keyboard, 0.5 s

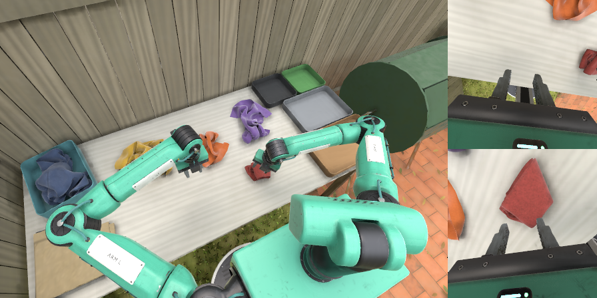R 187 969 510, -14 98 15, 89 19 -40, 50. L -97 801 403, 0 100 0, 90 0 44, 40. Base. Camera 1067, 2 85 53, 100 -2 0

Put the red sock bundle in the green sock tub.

R> d9 f9 s2 i2 e19 j5
